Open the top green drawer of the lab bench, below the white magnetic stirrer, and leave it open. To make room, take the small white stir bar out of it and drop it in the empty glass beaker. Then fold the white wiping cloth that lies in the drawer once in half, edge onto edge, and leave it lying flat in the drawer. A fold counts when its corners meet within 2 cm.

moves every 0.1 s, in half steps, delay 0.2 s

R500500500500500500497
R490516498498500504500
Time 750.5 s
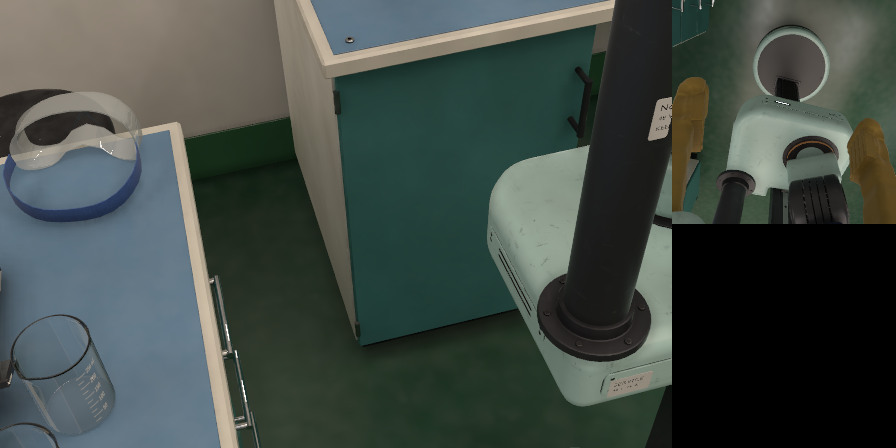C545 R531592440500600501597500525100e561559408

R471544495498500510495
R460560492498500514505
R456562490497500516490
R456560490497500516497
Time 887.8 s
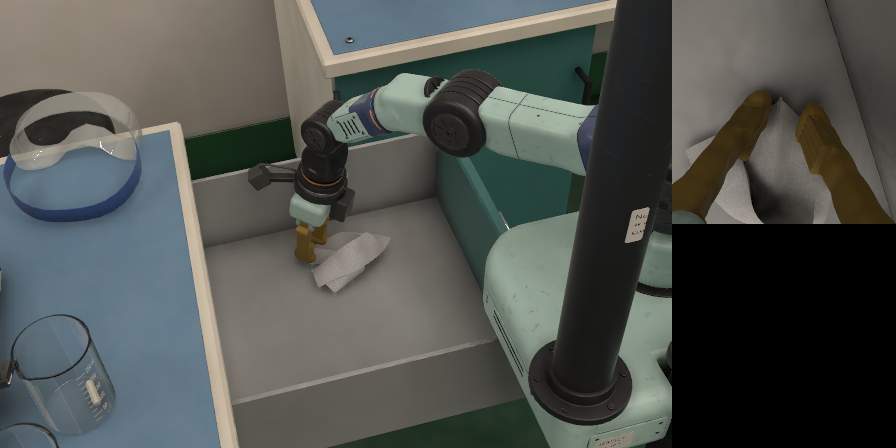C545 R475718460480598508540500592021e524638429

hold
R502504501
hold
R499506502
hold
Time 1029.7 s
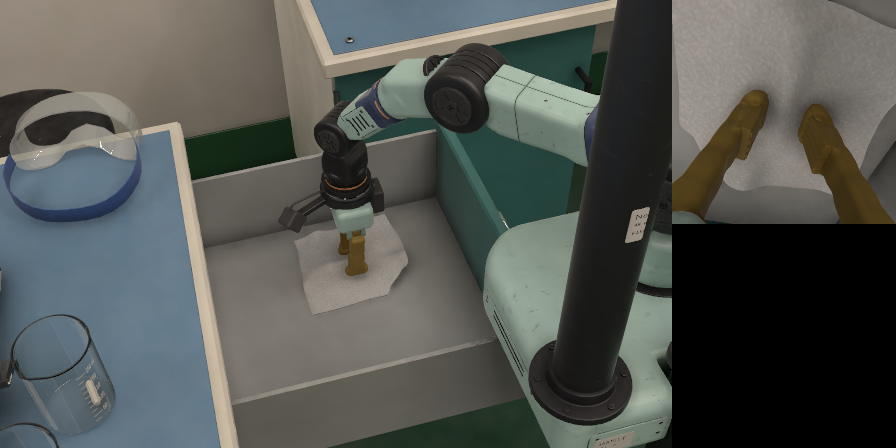C545 R490718453499600500475500597025e524630429

R500506500
hold
hold
R500504500
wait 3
R502506501
hold
hold
R500504500
hold
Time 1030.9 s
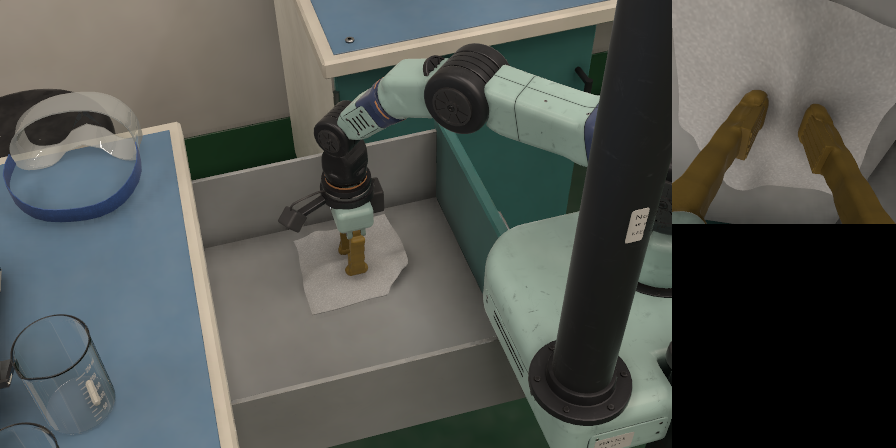C545 R490718454499600500475500597025e524630429

hold
hold
R500506500
hold
hold
R502504501
hold
hold
R500506500
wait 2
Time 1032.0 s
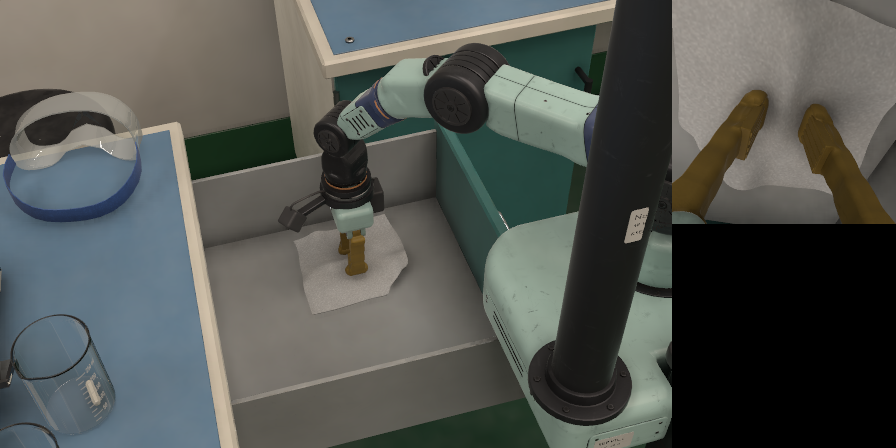C545 R490718454499600500475500597025e524630429

hold
R502504501
R502504501500500500496
hold
R501506498
hold
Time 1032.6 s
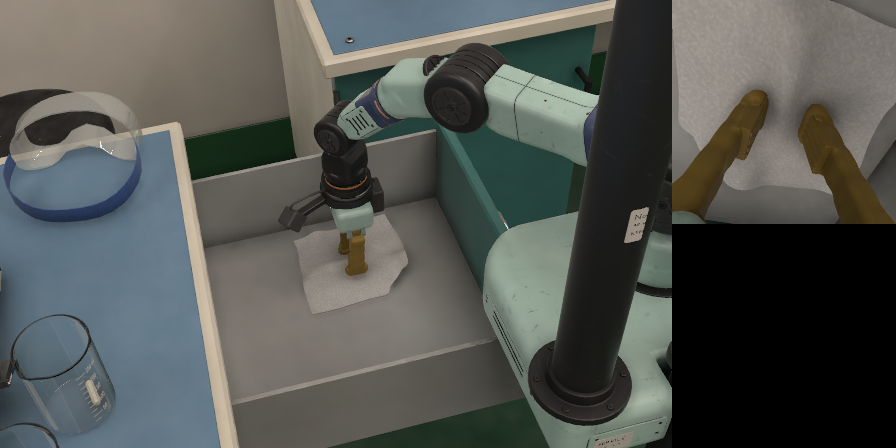C545 R490718454499600500475500597025e524630429

hold
R502504501
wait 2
R500506500
hold
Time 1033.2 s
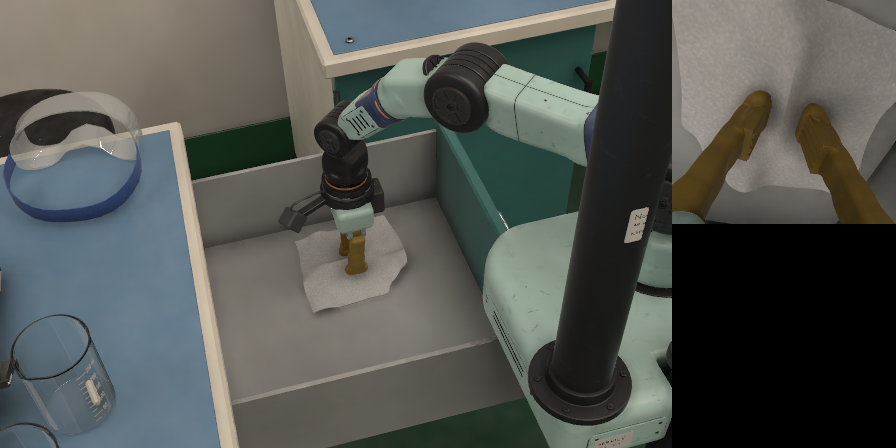C545 R490719453499600500475500597021e524630429

hold
hold
R500504500
hold
hold
R502506501
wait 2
R500504500
hold
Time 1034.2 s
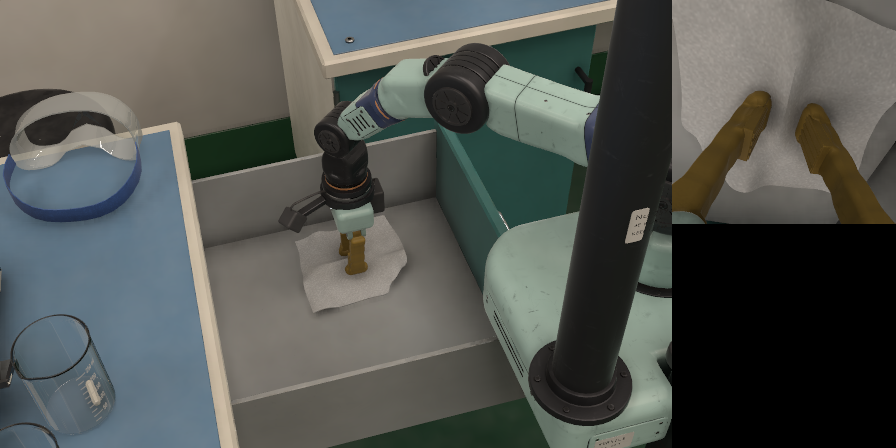C545 R490719453499600500475500597021e524630429

hold
R502506501
hold
hold
R500504500
hold
R500506500
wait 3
R502504501
hold
hold
R500506500
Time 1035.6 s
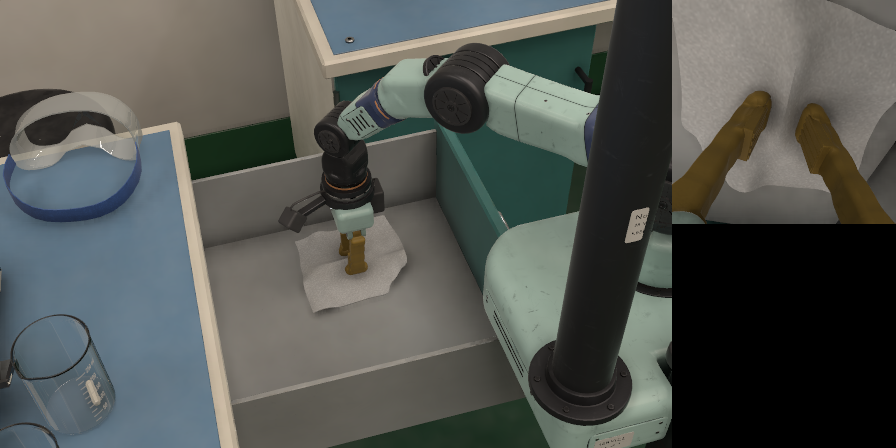C545 R490719453499600500475500597021e524630429

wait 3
R500504500
hold
hold
R502506501
hold
hold
R500504500
hold
hold
R500506500
hold
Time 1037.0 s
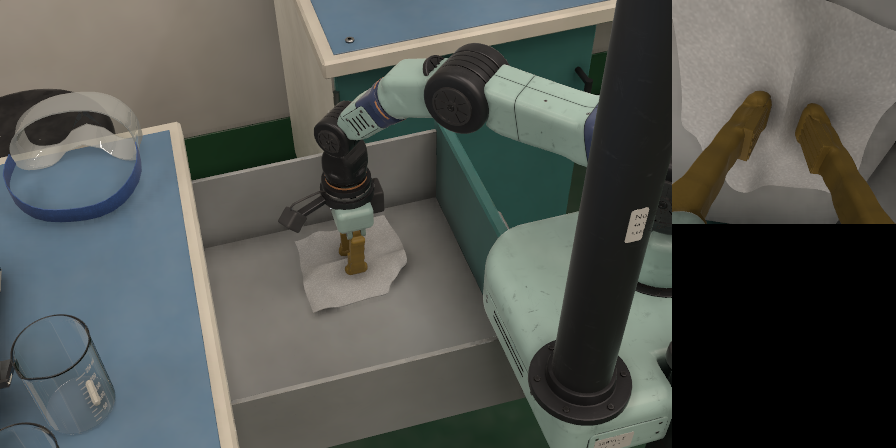C545 R490719453499600500475500597021e524630429

hold
R502504501
R502504501500500500497
R500506500
R500506500500500500497
R502504501500500500497
hold
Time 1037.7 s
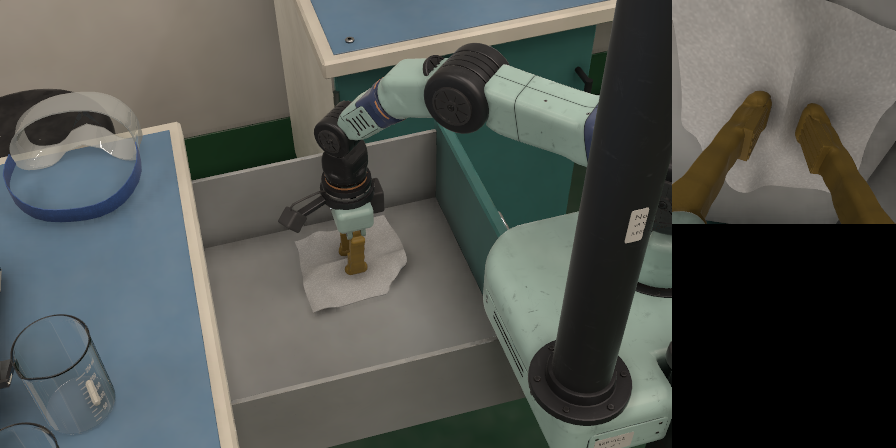C545 R490719453499600500475500597021e524630429

R500506500
hold
hold
R500504500
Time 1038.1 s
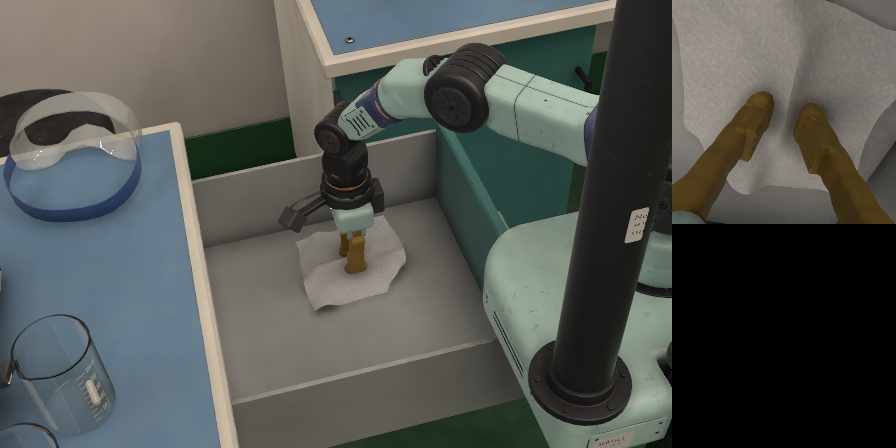C545 R490719453499600500475500597018e524630429

hold
hold
R502506501
hold
hold
hold
R500504500
hold
hold
R502506501
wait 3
R500504500
hold
R500506500
hold
hold
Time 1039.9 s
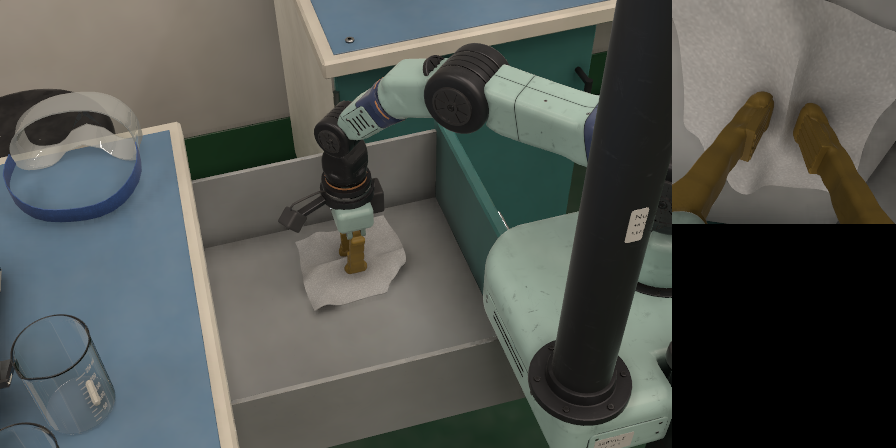C545 R490719453499600500475500597018e524630429

hold
R502504501
hold
hold
R500506500
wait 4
R500504500
hold
hold
R502506501
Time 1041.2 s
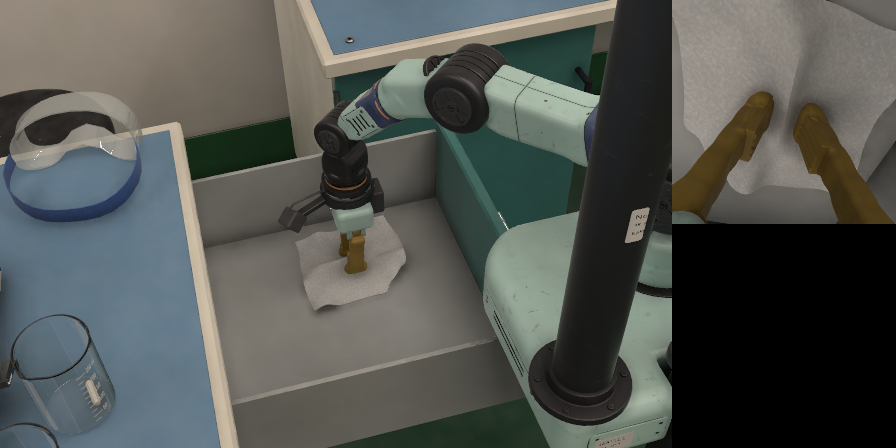C545 R490719454499600500475500597018e524630429

hold
hold
R500504500
hold
hold
R500506500
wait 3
R502504501
R502504501500500500495
hold
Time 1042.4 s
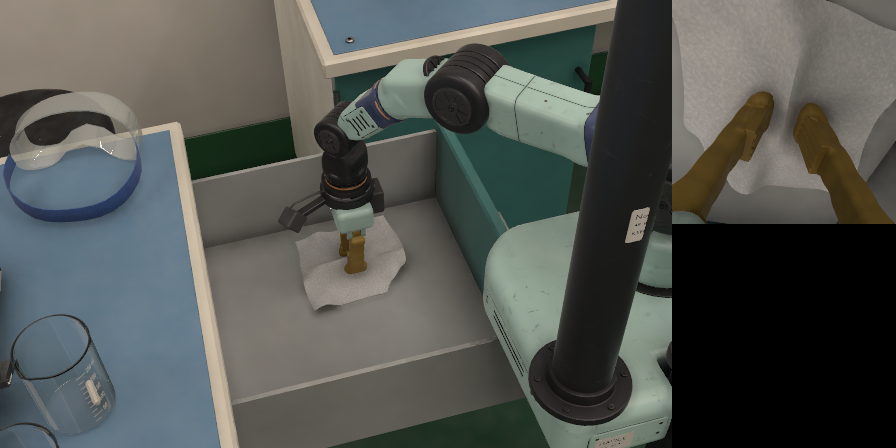C545 R490719454499600500475500597018e524630429

R501506498
hold
hold
R502504501
hold
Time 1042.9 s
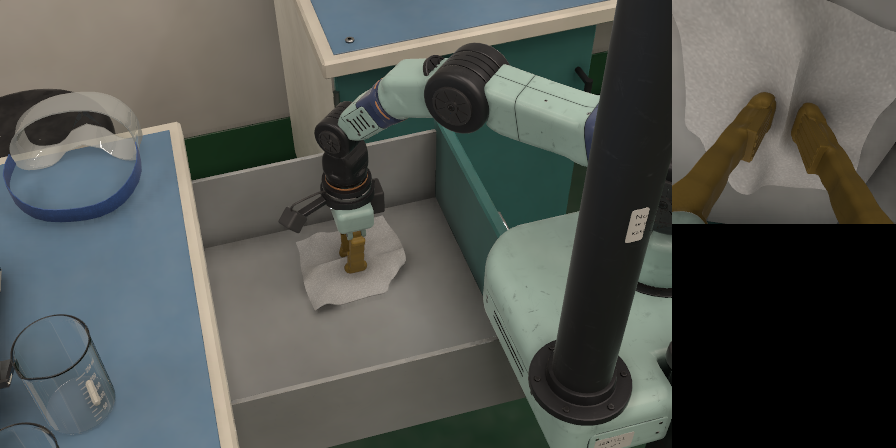C545 R490719453498600500475500597013e524630429

hold
hold
R500506500
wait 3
R502504501
hold
hold
R500506500
hold
hold
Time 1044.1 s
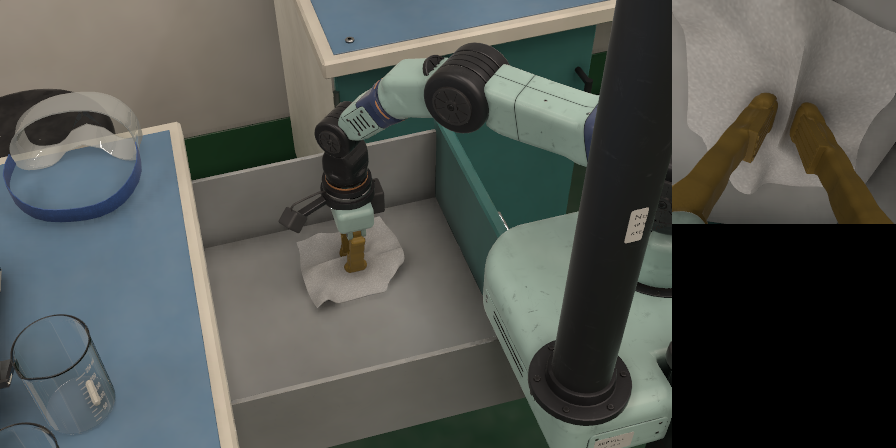C545 R490719453498600500475500597013e524630429

hold
R502504501
hold
hold
R500506500
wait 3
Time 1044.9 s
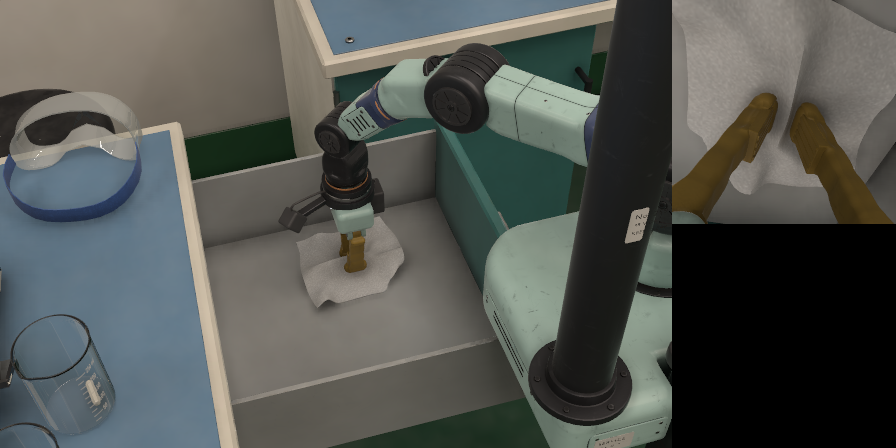C545 R490719453498600500475500597013e524630429

R502504501
hold
hold
R500506500
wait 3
R502504501
hold
hold
R500506500
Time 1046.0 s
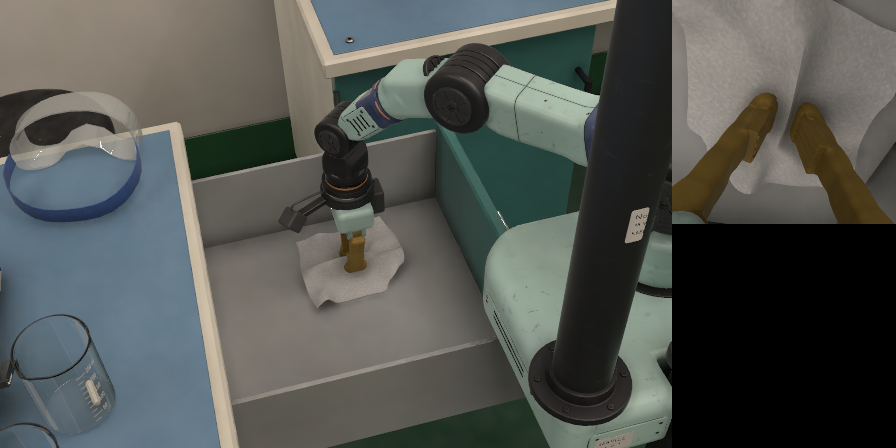C545 R490719454498600500475500597013e524630429

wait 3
R500504500
hold
hold
R502506501
hold
hold
R500504500
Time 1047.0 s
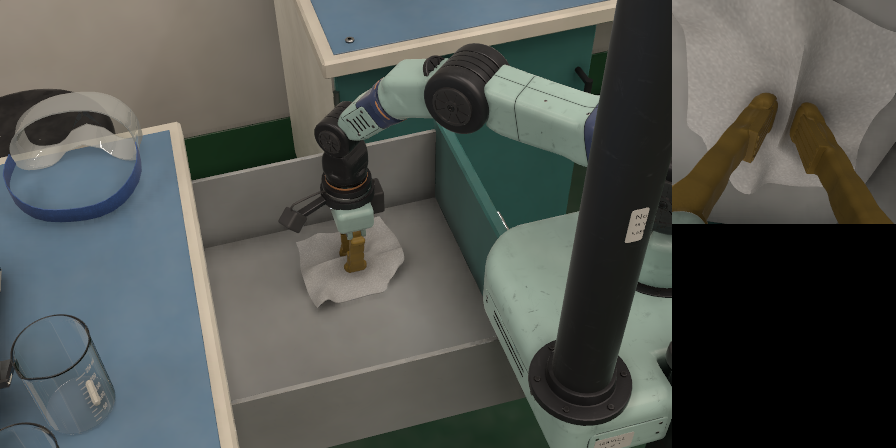C545 R490719454498600500475500597013e524630429

hold
hold
R502506501500500500497
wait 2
R500504500
R501504498500500500497
hold
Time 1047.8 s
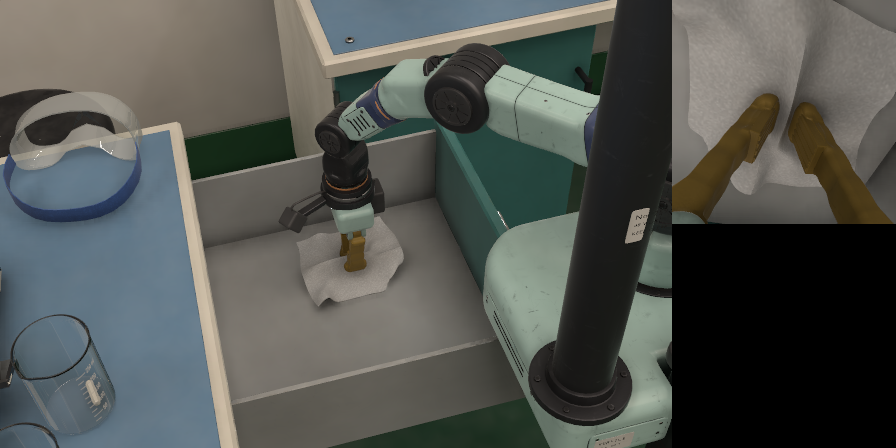C545 R490719454498600500475500597009e524630429

R502504501498500499505
hold
hold
hold
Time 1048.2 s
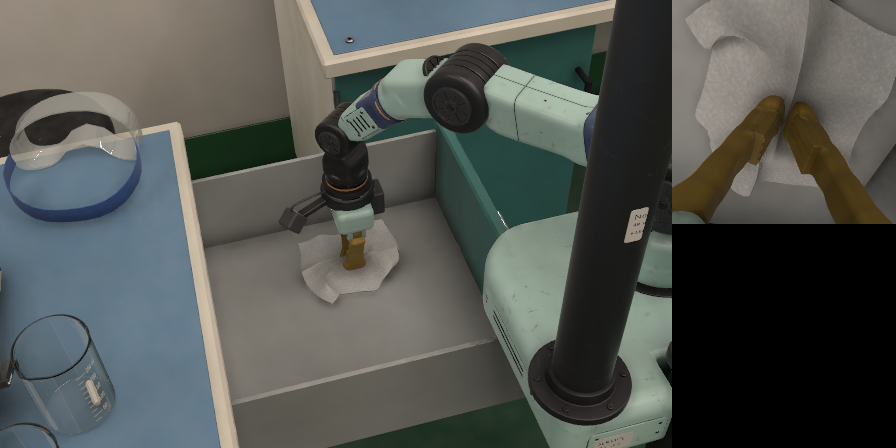C545 R490719454498600499475500597003e524630429

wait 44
R500504500500500500497
hold
hold
R500504500500500500506
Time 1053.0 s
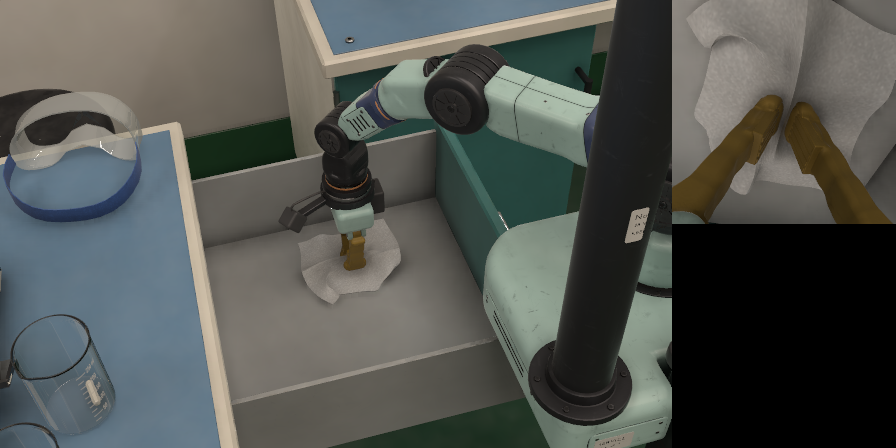C545 R490719454499600499475500597005e524631430

R500504500500500500490
R501504498500500500505
hold
hold
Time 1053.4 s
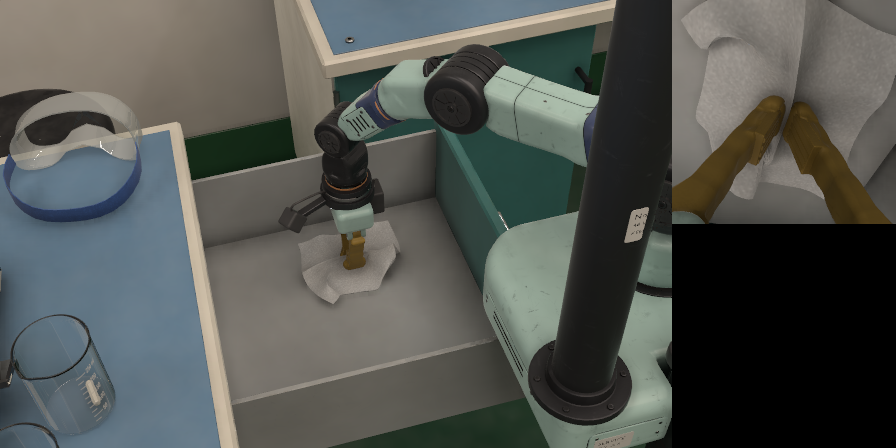C545 R490719454499600499475500597002e524631429

hold
R500506500500500500497
hold
hold
R502506501500500500508
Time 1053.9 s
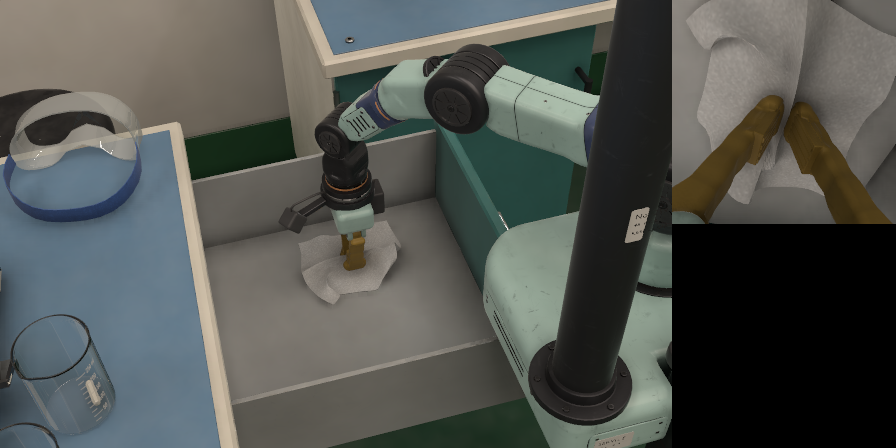C545 R490719453498600500475500597004e524630429

R502504501500500500515
hold
hold
R501508498498500499495
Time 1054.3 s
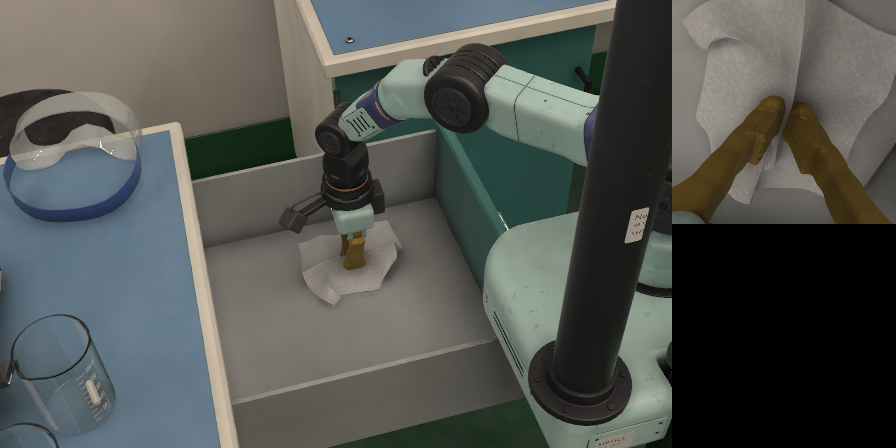C545 R490719454498600500475500597005e524630429

R501508498
hold
hold
hold
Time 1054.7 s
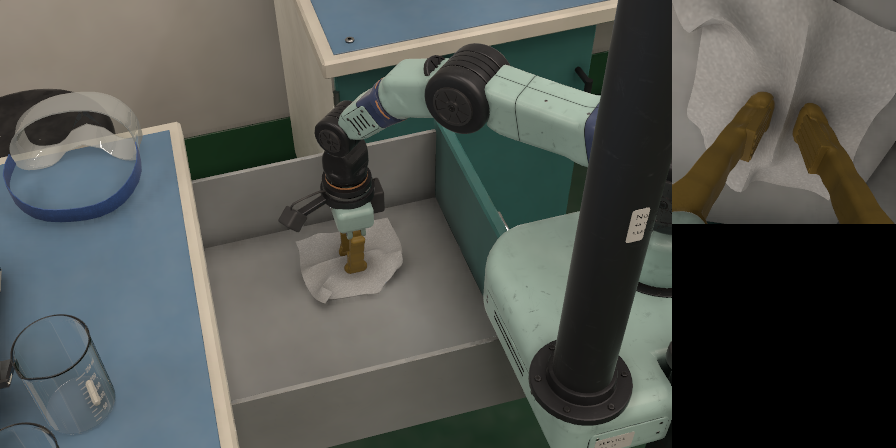C545 R490719454498600499475500597015e524630430

hold
hold
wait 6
R501500498501500498500
R501496498
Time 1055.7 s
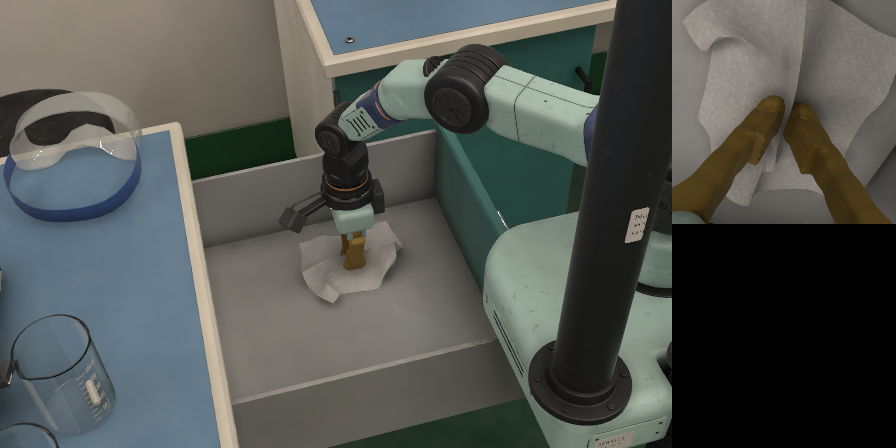C545 R490719453498600499475500597003e524631429

R503490499
R503484499
R502482501
R500482500
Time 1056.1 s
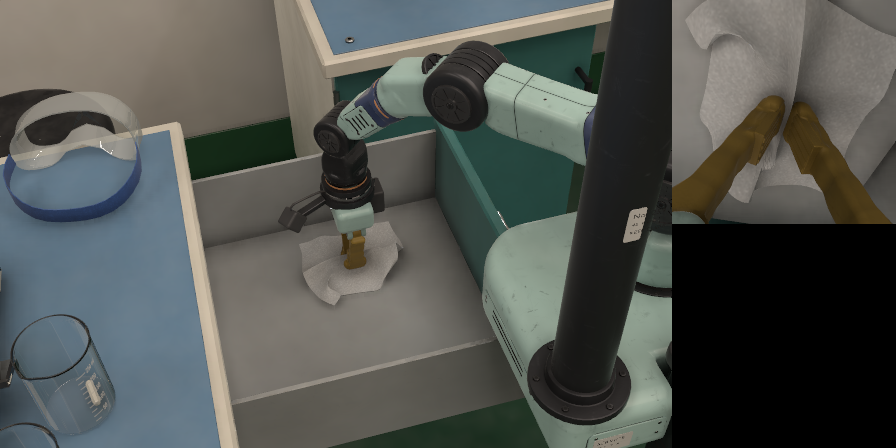C545 R490718453499600500475500597003e524629429

R500480500
R500480500
R500480500
R500482500
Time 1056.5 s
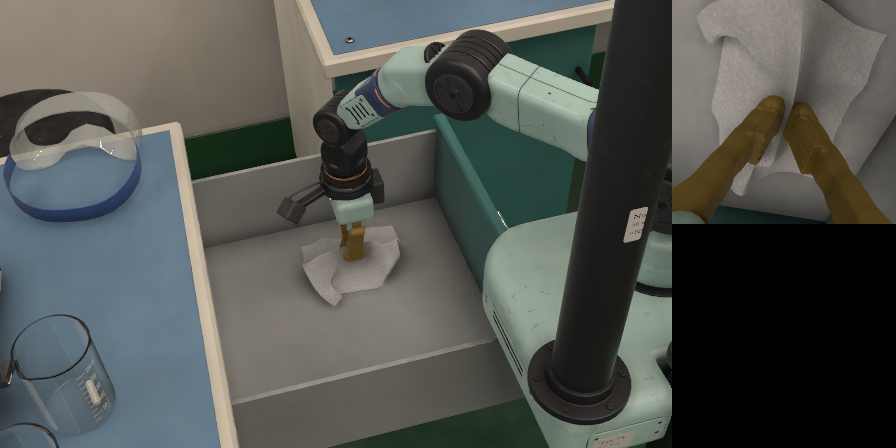C545 R490714453499600500475500597003e525626429

R500482500
R499484502
R500486500
R500488500
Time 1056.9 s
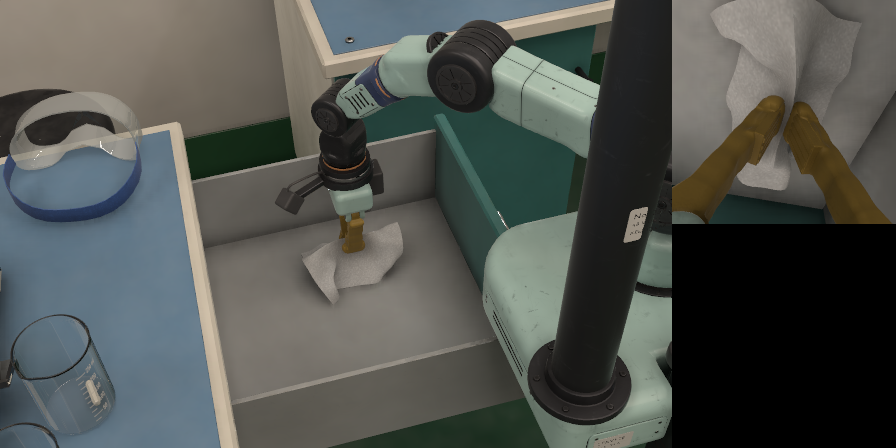C545 R490710453499600500475500597003e525623429

hold
R500498500
hold
hold
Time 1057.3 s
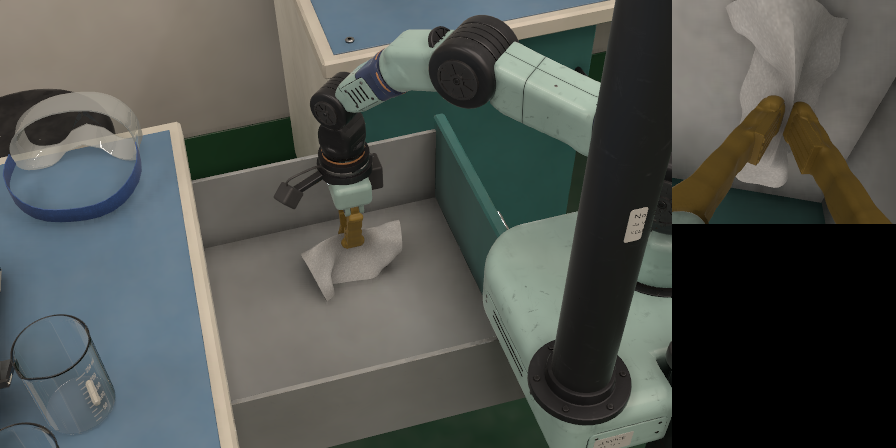C545 R490708453499600500475500597003e525621428

hold
hold
R502492501
R502484501
R500480500
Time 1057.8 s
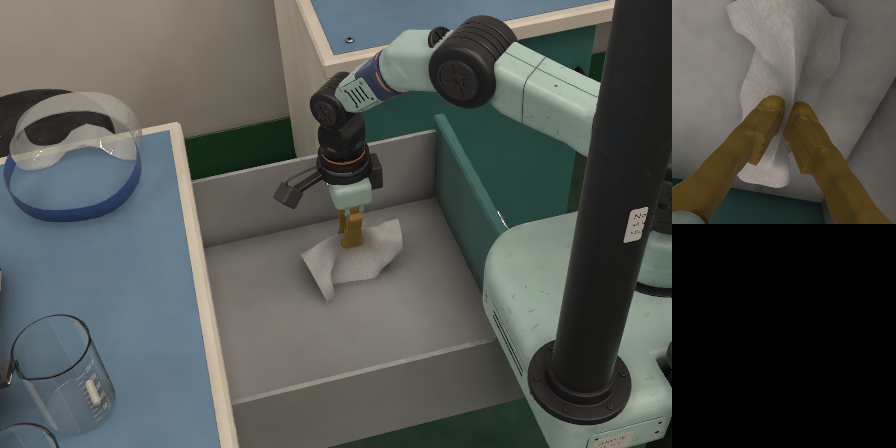C545 R490708453499600500475500597003e525622428

R500480500
R500482500
R499480502
R500482500
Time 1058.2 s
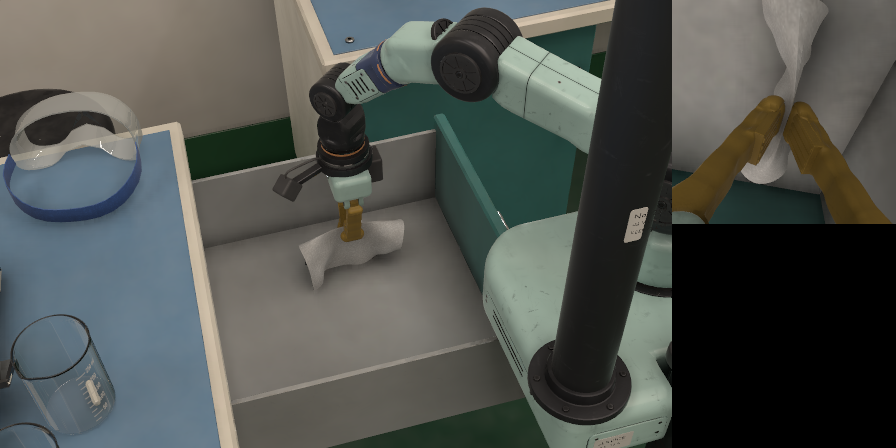C545 R490704453499600500475500597003e526619428

R500484500
R501486498
R501490498
R503492499
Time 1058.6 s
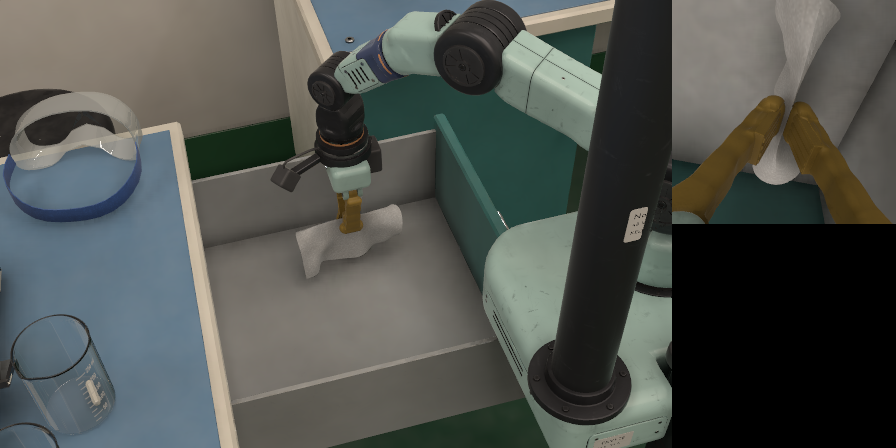C545 R490700453499600500475500597003e527617428

hold
hold
R500500500
hold
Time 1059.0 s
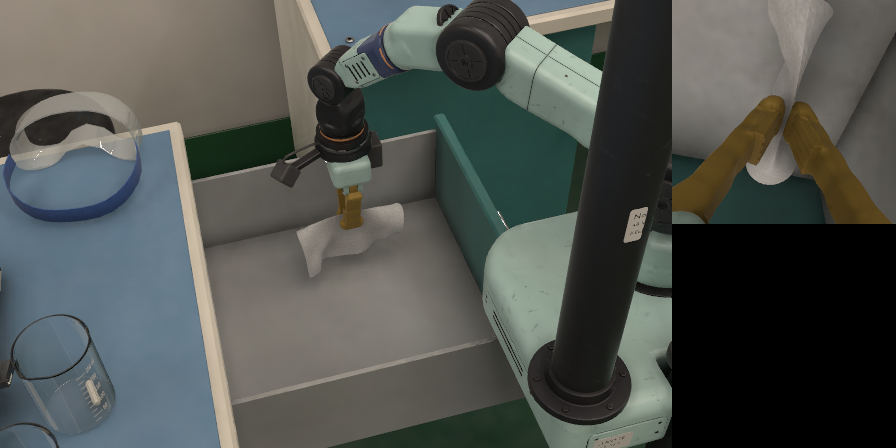C545 R490699453499600500475500597003e527615427

hold
hold
hold
hold
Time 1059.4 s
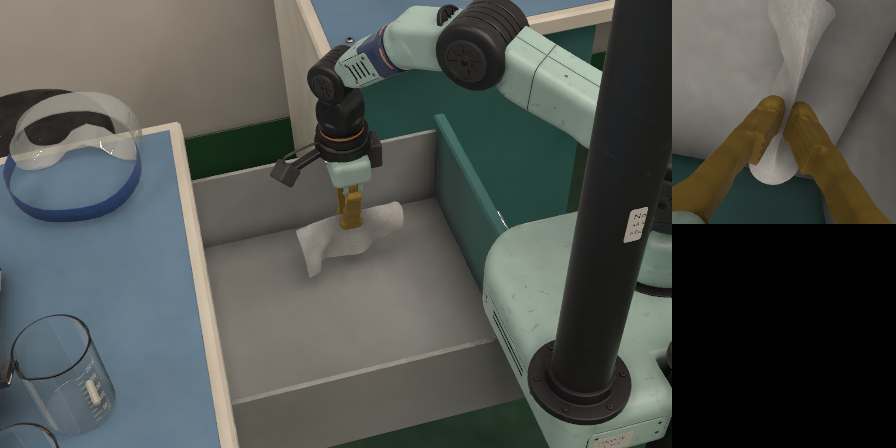C545 R490699453499600500475500597003e527615427

hold
hold
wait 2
R499500502506500501500
R500500504513500502500
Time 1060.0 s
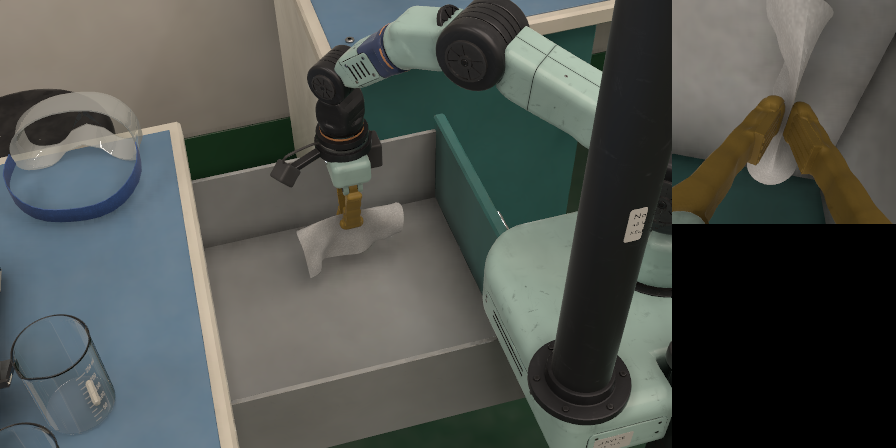C545 R490699453499600500475500597003e527615427

R500500504514500502500
R500500504514500504500
R500502504514500504500
R500500504514500502500
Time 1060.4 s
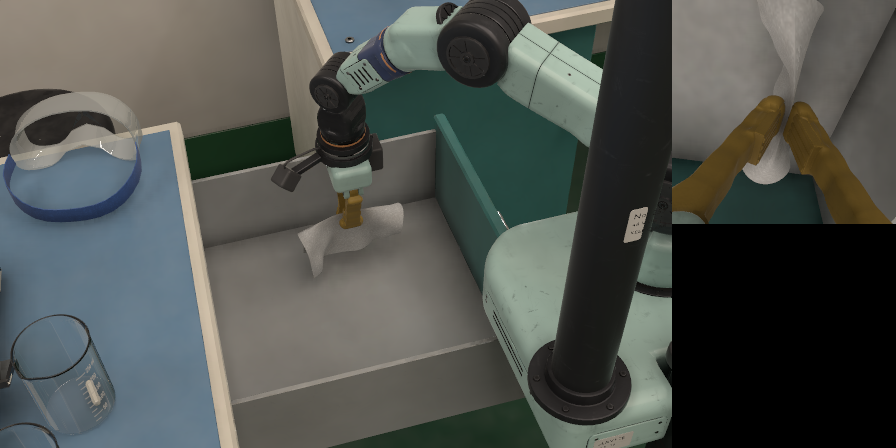C545 R490699454498600508475492597003e527613426

R500500504514500502500
R498500504516500503500
R500498504516500503500
R500498504514500502500
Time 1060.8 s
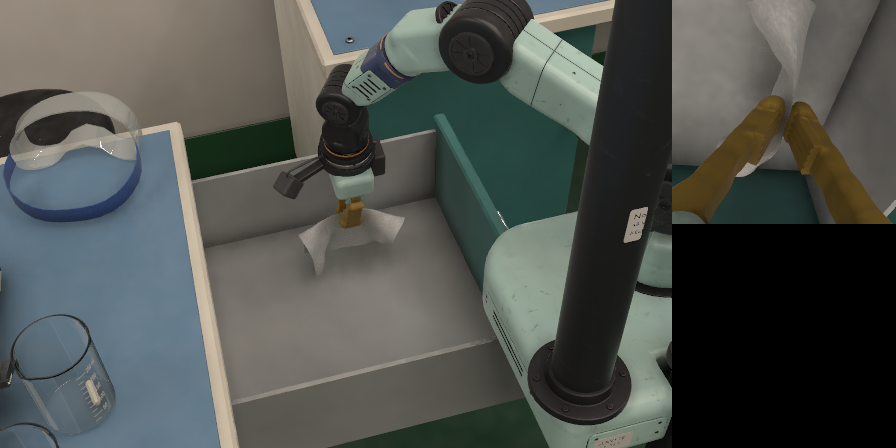C545 R490699455495598518475481595003e527611423

R499498506514500504500
R498500504514500504500
R498500504514500502500
R501500503514500502500
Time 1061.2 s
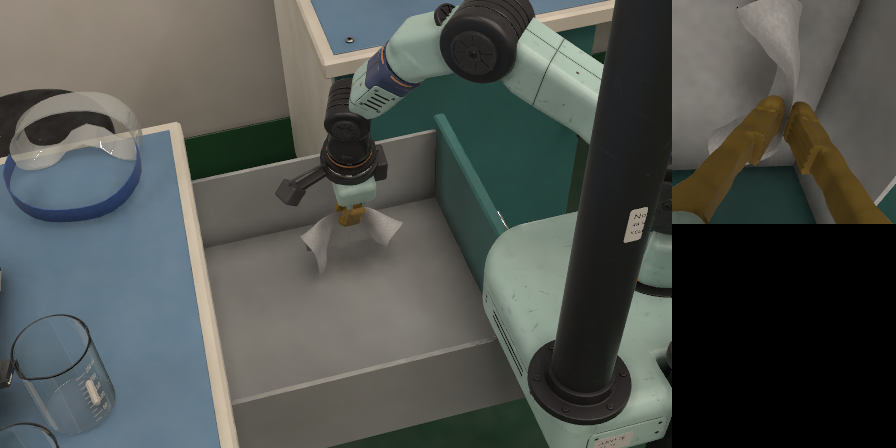C545 R490699456493596528476471593003e527609421

R501502503516500503500
R500502500516500503500
R500500500514500502500
R500500500514500504500
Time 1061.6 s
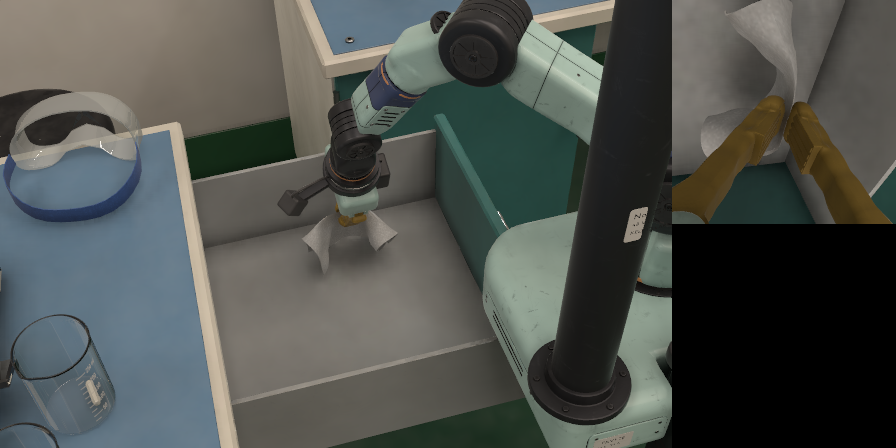C545 R490699456491592539477460589003e526608419

R502500501515500505500
R501502498516500503500
R501504498514500502500
R501504498514500504500
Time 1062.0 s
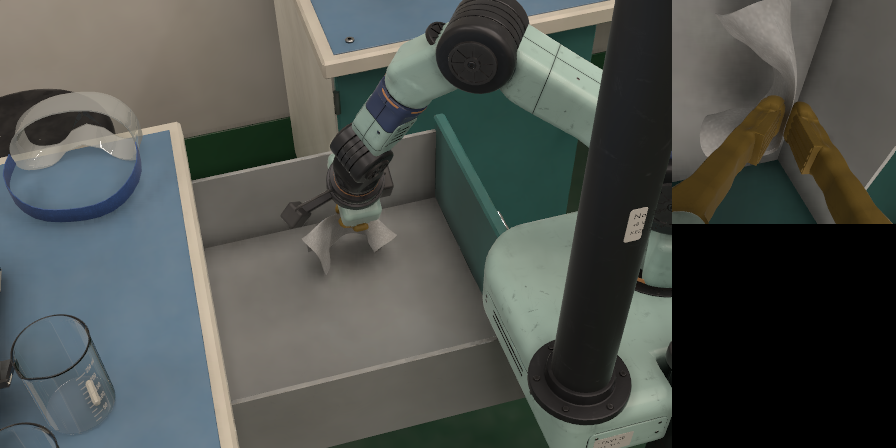C545 R490699456488587548478450584003e525608416

R502504496512500503500
R503504495512500503500
R502506492510500502500
R503508488506500501500
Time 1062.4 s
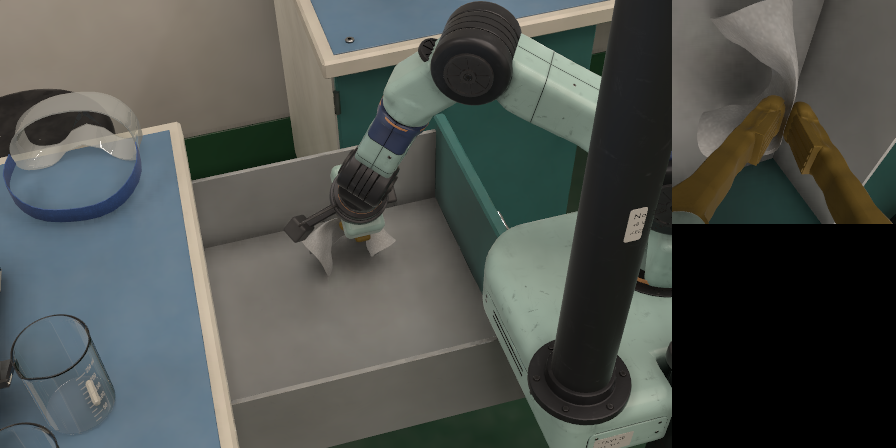C545 R490700456486582556479442579003e524609414

R502512486504502500500
R502514486504500502500
R504514482
R505512480502500501500
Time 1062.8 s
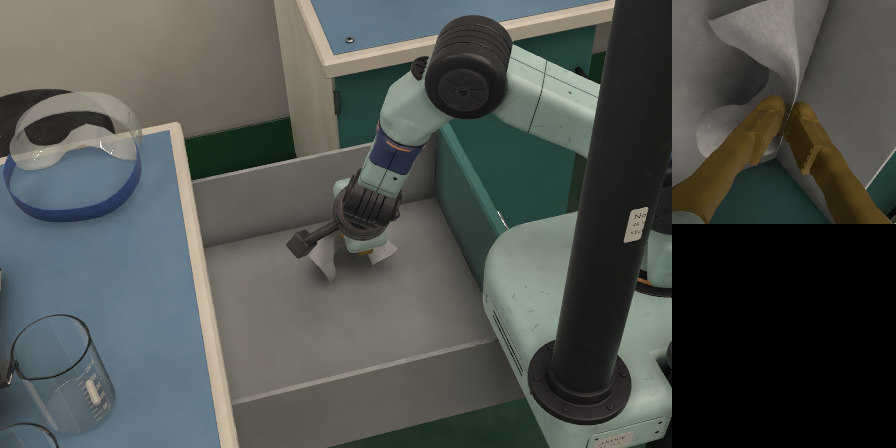C545 R490702453485578560480438576003e522611411

R505512480
R503512479
R503514479500500500500
R505514480
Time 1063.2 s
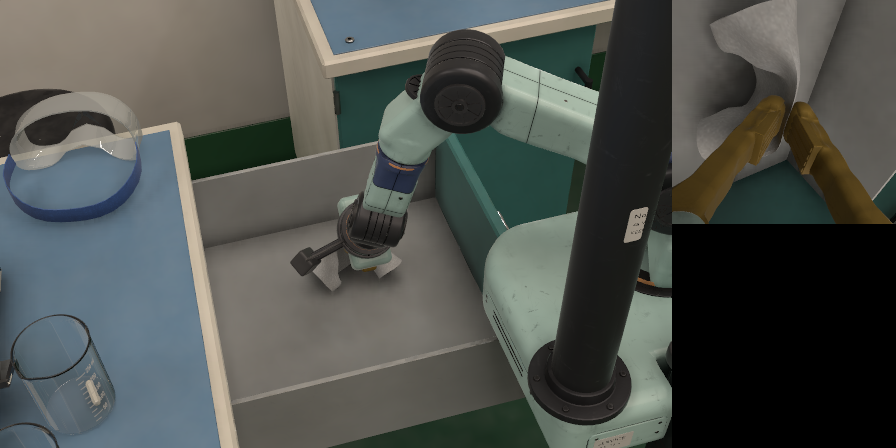C545 R491705449485578561480437575003e520613408

R505514480
R507512481500500500500
R506514478
R506514478
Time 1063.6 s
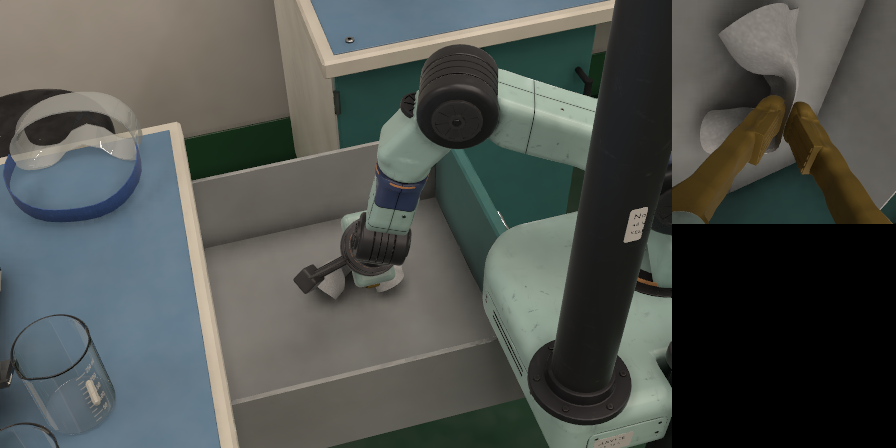C545 R492707445485577562480437575003e519615406

R505514480
R505512480
R506514478
R506514478
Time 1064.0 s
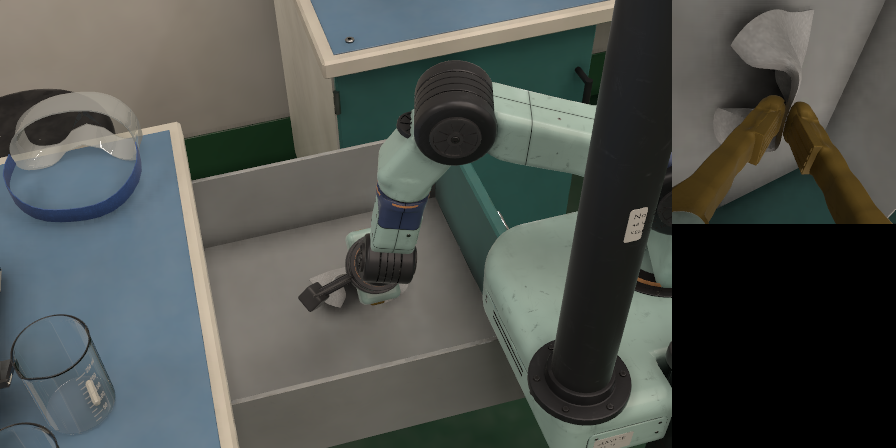C545 R493710441485577562480436575003e518617403

R505514480
R505514480500500500500
R503514479
R503514479
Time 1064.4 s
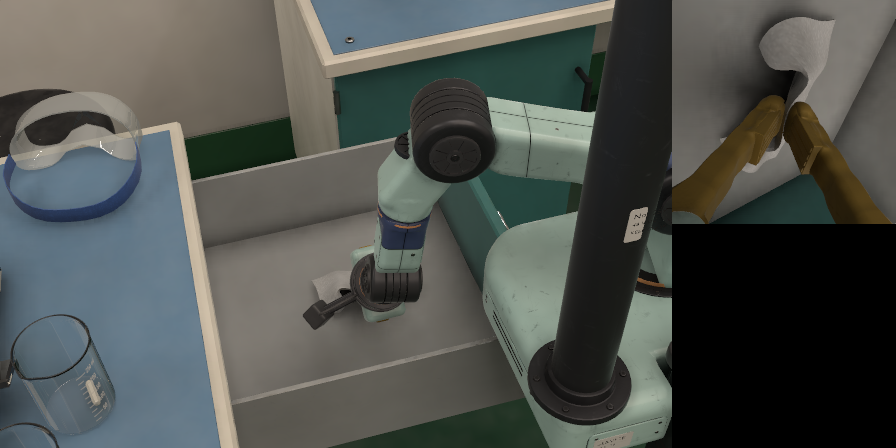C545 R494713436485577562480436575003e517619399

R504510486
hold
hold
hold
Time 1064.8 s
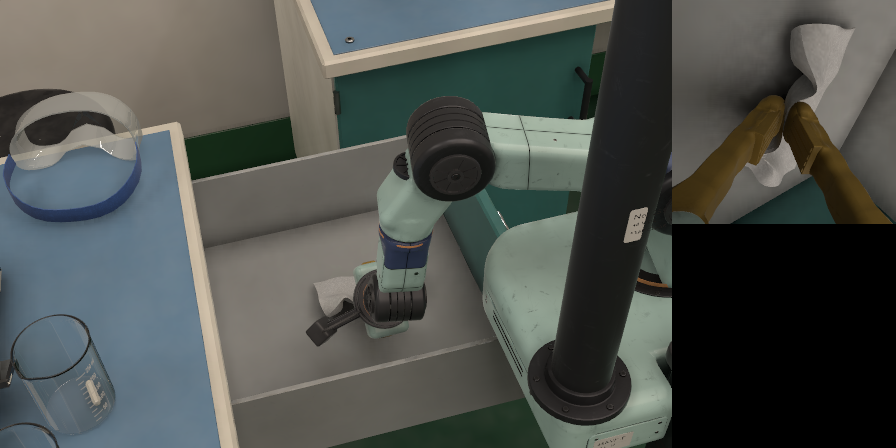C545 R495716433485577562480436574003e516621396

R500488504
R503478508502500501500
R502472510
R501474512504500502500
R498474513
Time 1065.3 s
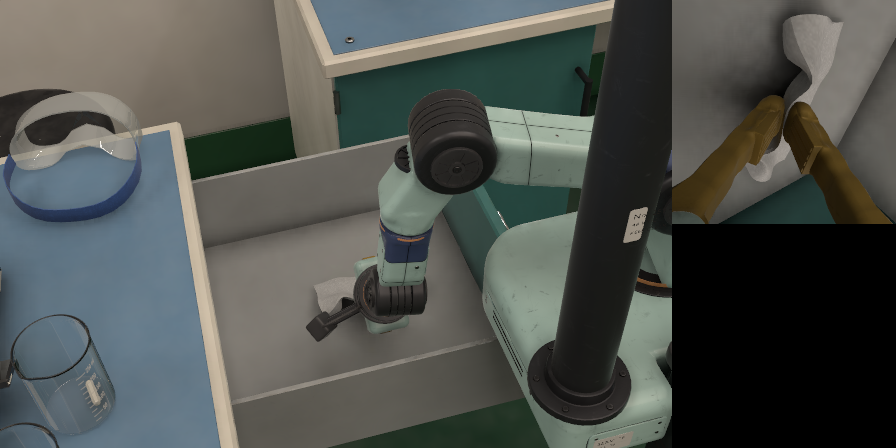C545 R495713433484577562480436574003e517619397

R498474513504500500500
R497474512504500500500
R496476514
R497476516504500502500
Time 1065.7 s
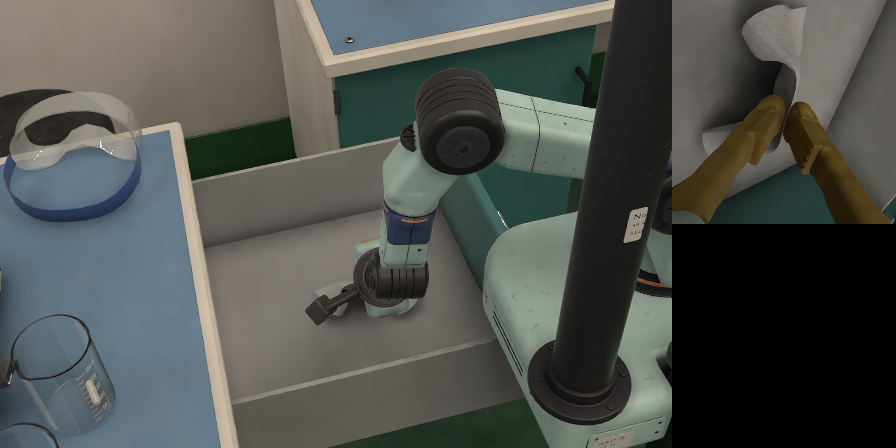C545 R495708436484575564481434573003e518615398

R498476519505500503500
R496476522506500501500
R496478522506500501500
R495478524506500501500
